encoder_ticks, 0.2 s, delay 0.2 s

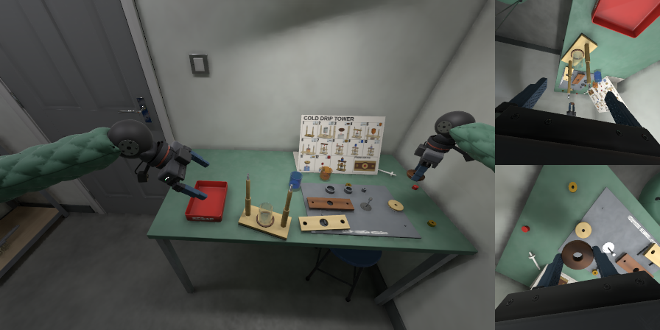R joints 1 76 6 100 76 -98 -33, 611 -733 191, 0 -1 -100, -66 75 0, 56. L joints 73 57 -71 136 90 -58 -19, 559 69 304, 9 -65 -75, 99 -3 15, 109. Torso joints 679. Base. Camera 145 -13 688, 77 -9 -64, -12 -99 0
2056,2911,2111,3189,2918,931,1675,56,2875,2699,1237,3591,3075,1386,1830,109,679,0,0,2048

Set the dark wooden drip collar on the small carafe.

2137,2935,2018,3290,2958,926,1823,50,2876,2699,1237,3591,3075,1386,1830,109,678,0,0,2048
